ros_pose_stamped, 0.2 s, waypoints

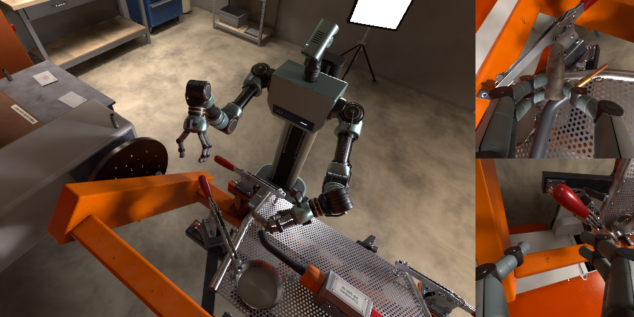R 688 -157 1207, 58 32 -75, -23 95 22, 68, tips 0 -43 145, 12 42 146, -12 42 147. L 718 198 1150, 61 -63 -49, -74 -24 -63, 18, tips 0 18 145, 12 -16 146, -12 -17 147. Camera 1108 279 1938, -55 -32 -78, -57 82 7
right_pose: {position: {x: 0.6876, y: -0.1572, z: 1.2073}, orientation: {x: -0.070, y: 0.932, z: 0.145, w: 0.324}}
right_gripper: {position: 0.0683}
right_thumb: {thumb_x: 0.0000, thumb_y: -0.0434, thumb_z: 0.1453}
right_index: {index_x: 0.0115, index_y: 0.0421, index_z: 0.1465}
right_middle: {middle_x: -0.0115, middle_y: 0.0417, middle_z: 0.1470}
left_pose: {position: {x: 0.7180, y: 0.1979, z: 1.1501}, orientation: {x: 0.601, y: -0.618, z: 0.507, w: 0.001}}
left_gripper: {position: 0.0176}
left_thumb: {thumb_x: 0.0000, thumb_y: 0.0181, thumb_z: 0.1445}
left_index: {index_x: 0.0115, index_y: -0.0161, index_z: 0.1461}
left_middle: {middle_x: -0.0115, middle_y: -0.0172, middle_z: 0.1465}

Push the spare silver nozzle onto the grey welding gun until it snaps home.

right_pose: {position: {x: 0.6893, y: -0.2127, z: 1.2085}, orientation: {x: -0.005, y: 0.930, z: 0.096, w: 0.354}}
right_thumb: {thumb_x: 0.0000, thumb_y: -0.0437, thumb_z: 0.1453}
right_index: {index_x: 0.0115, index_y: 0.0425, index_z: 0.1465}
right_middle: {middle_x: -0.0115, middle_y: 0.0421, middle_z: 0.1470}
left_pose: {position: {x: 0.7322, y: 0.2054, z: 1.1519}, orientation: {x: 0.656, y: -0.561, z: 0.504, w: -0.007}}
left_gripper: {position: 0.0030}
left_thumb: {thumb_x: 0.0000, thumb_y: -0.0056, thumb_z: 0.1326}
left_index: {index_x: 0.0115, index_y: 0.0035, index_z: 0.1381}
left_middle: {middle_x: -0.0115, middle_y: 0.0030, middle_z: 0.1381}
